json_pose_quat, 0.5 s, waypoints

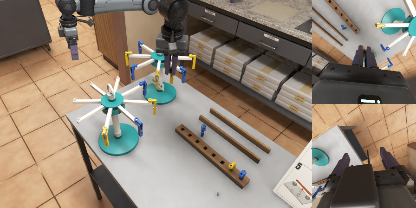R 608 -210 1024, 9 0 -100, 0 -100 0, 94. L 327 203 1110, 1 2 -100, 81 -59 -1, 12. Base. Camera 643 820 1594, -28 -68 -68, -92 39 0
{"right": {"position": [0.608, -0.210, 1.024], "rotation": [0.002, 0.999, 0.000, 0.047], "gripper": 0.094}, "left": {"position": [0.327, 0.203, 1.110], "rotation": [0.008, -0.891, -0.454, -0.008], "gripper": 0.012}, "base": [0.000, 0.000, 0.000]}

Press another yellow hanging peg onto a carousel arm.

{"right": {"rotation": [0.001, 0.999, 0.000, 0.047]}, "left": {"position": [0.430, 0.064, 1.109], "rotation": [0.010, -0.858, -0.513, -0.011], "gripper": 0.000}}
